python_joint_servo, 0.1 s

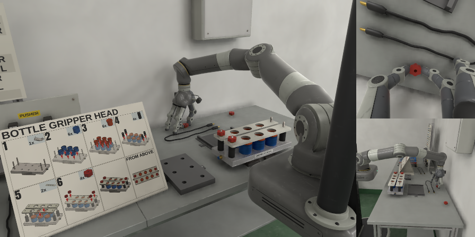R joints 29 70 60 57 -84 92 -110, 780 -50 24, 0 0 -100, -21 98 0, 26, tips 0 -26 176, 30 100 175, 0 23 178, -30 95 176. Torso joints 749. Base. Camera -267 625 524, 80 -48 -36, -53 -85 -4
arm.servo_j([0.501, 1.230, 1.041, 0.999, -1.460, 1.608, -1.926])
arm.gripper.move(0.026)
arm.move_thumb(0.000, -0.026, 0.176)
arm.move_index(0.030, 0.100, 0.175)
arm.move_middle(0.000, 0.023, 0.178)
arm.move_ring(-0.030, 0.095, 0.176)
torso.move(0.749)
base.move(0.000, 0.000, 0.000)

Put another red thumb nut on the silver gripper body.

arm.servo_j([0.501, 1.224, 1.040, 0.999, -1.457, 1.612, -1.930])
arm.gripper.move(0.011)
arm.move_thumb(0.000, -0.021, 0.175)
arm.move_index(0.030, 0.099, 0.175)
arm.move_middle(0.000, 0.015, 0.176)
arm.move_ring(-0.030, 0.094, 0.177)
